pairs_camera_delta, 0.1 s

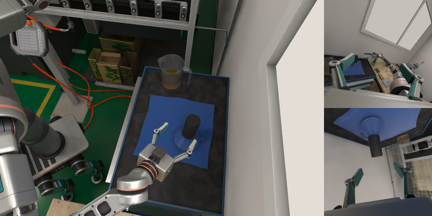R 60 96 799, 54 -48 69, -82 -48 31, 105. L -437 -366 714, 72 63 -31, -67 48 -57, 144. Camera 949, -1 -52 -86

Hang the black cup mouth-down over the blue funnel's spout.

done
